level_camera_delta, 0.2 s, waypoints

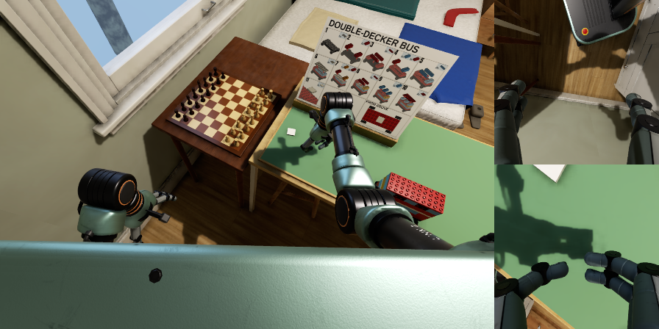R 253 722 444, 0 100 0, 90 0 43, 18, tips 0 -18 129, 12 17 130, -12 17 131. L -253 620 148, 0 100 0, -38 0 -92, 126, tips 0 75 145, 12 -74 147, -12 -74 147. Base. Camera 771, 0 89 46, 100 0 0

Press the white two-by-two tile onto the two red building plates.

R500499498500500500501t500500500i500500500m500499500 L500499498500500500500 B515500518
